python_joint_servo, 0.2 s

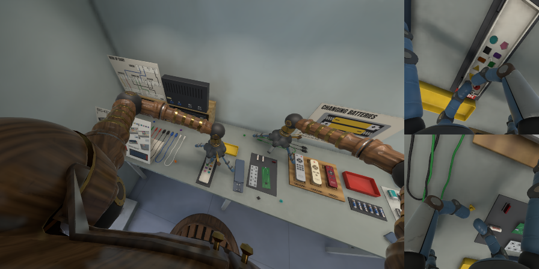R joints 41 79 -110 82 81 -69 -109, 740 -257 39, 0 1 -100, -90 44 0, 17, tips 0 -19 163, 144 0 159, 0 18 163, -146 0 158. L joints 39 77 -115 115 66 -73 64, 533 101 42, 0 -1 -100, -95 31 0, 7, tips 0 13 163, 142 0 161, 0 -13 163, -145 0 158. Torso joints 401. Base. Head 20 52. Camera 109 25 839, 58 21 -79, 34 -94 0
right.servo_j([0.721, 1.377, -1.917, 1.439, 1.416, -1.198, -1.903])
right.gripper.move(0.017)
right.move_thumb(0.000, -0.019, 0.163)
right.move_index(0.144, 0.000, 0.159)
right.move_middle(0.000, 0.018, 0.163)
right.move_ring(-0.146, 0.000, 0.158)
left.servo_j([0.688, 1.340, -2.014, 2.009, 1.157, -1.277, 1.114])
left.gripper.move(0.007)
left.move_thumb(0.000, 0.013, 0.163)
left.move_index(0.142, 0.000, 0.161)
left.move_middle(0.000, -0.013, 0.163)
left.move_ring(-0.145, 0.000, 0.158)
torso.move(0.401)
base.move(0.000, 0.000, 0.000)
head.move(0.349, 0.900)

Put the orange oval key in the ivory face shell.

right.move_index(0.146, 0.000, 0.158)
left.servo_j([0.690, 1.349, -2.002, 2.018, 1.169, -1.288, 1.114])
left.move_index(0.146, 0.000, 0.158)
head.move(0.347, 0.900)
